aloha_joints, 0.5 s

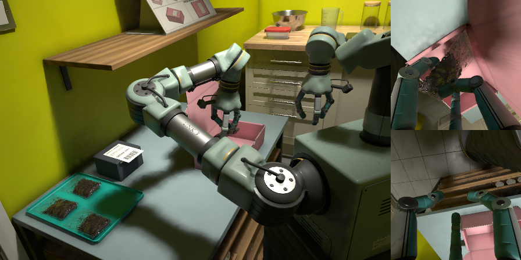R joints 104 35 -73 118 -117 133 129, 385 -139 944, 0 1 -100, 1 100 1, 47, tips 0 -32 146, 27 16 146, -27 16 146. L joints 111 33 -88 112 -124 129 75, 454 157 934, 14 14 -98, 72 66 20, 52, tips 0 -21 114, 36 -20 150, -34 -20 150. Torso joints 183. Base. Camera -357 476 1413, 85 -24 -48, -32 -94 -8
[1.943, 0.574, -1.530, 1.947, -2.171, 2.245, 1.309, 0.37, 0.000, -0.021, 0.114, 0.036, -0.020, 0.150, -0.034, -0.020, 0.150, 1.822, 0.615, -1.278, 2.066, -2.034, 2.329, 2.255, 0.33, 0.000, -0.032, 0.146, 0.027, 0.016, 0.146, -0.027, 0.016, 0.146, 0.183, 0.000, 0.000, 0.000]

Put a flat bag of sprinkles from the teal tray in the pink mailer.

[1.904, 0.359, -1.572, 1.653, -2.206, 2.181, 1.258, 0.27, 0.000, -0.021, 0.114, 0.033, -0.020, 0.150, -0.030, -0.019, 0.149, 1.821, 0.615, -1.277, 2.067, -2.033, 2.328, 2.255, 0.33, 0.000, -0.032, 0.146, 0.027, 0.016, 0.146, -0.028, 0.016, 0.146, 0.183, 0.000, 0.000, 0.000]
